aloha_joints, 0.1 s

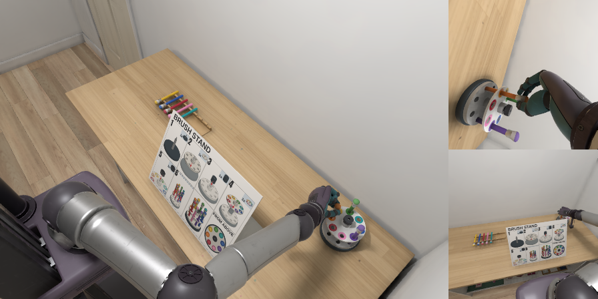R joints 74 80 61 80 -7 6 -137, 663 -341 970, 65 -49 -58, 59 81 -2, 13, tips 14 32 125, 23 60 125, 6 61 125, -10 43 56, -22 42 51. Torso joints 781. Base. Camera 114 -480 1836, 39 48 -79, 78 -63 0
[1.299, 1.392, 1.070, 1.402, -0.130, 0.109, -2.393, 0.14, 0.014, 0.032, 0.125, 0.023, 0.060, 0.125, 0.006, 0.061, 0.125, -0.010, 0.043, 0.056, -0.022, 0.042, 0.051, 0.781, 0.000, 0.000, 0.000]

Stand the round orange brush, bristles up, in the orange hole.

[1.299, 1.380, 1.070, 1.406, -0.126, 0.110, -2.386, 0.20, 0.014, 0.029, 0.125, 0.023, 0.063, 0.125, 0.006, 0.064, 0.125, -0.010, 0.043, 0.056, -0.022, 0.042, 0.051, 0.781, 0.000, 0.000, 0.000]
